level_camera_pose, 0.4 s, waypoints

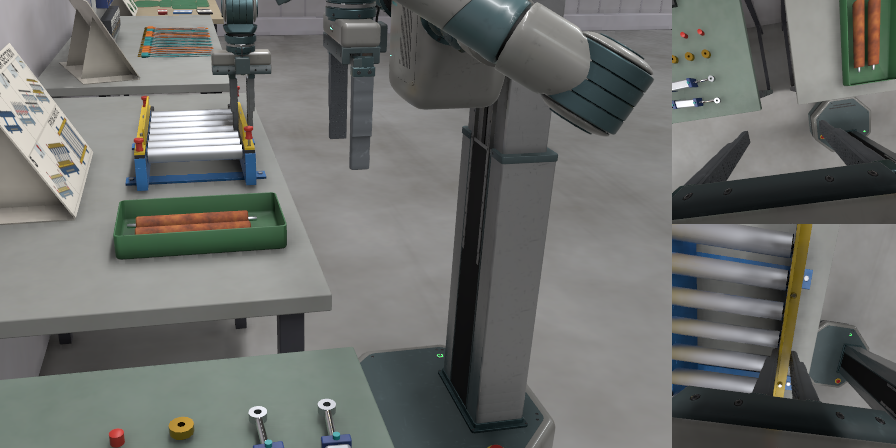R -206 452 1665, 0 100 0, 98 0 19, 21. L 20 287 963, 0 100 0, -19 0 98, 128. Base. Camera 544, 1 39 92, 100 -1 0
R448613666500600500598500519021 L505572491500600500481500598128 B500500500

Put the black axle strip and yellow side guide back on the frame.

R448613666500600500598500520041 B500501500
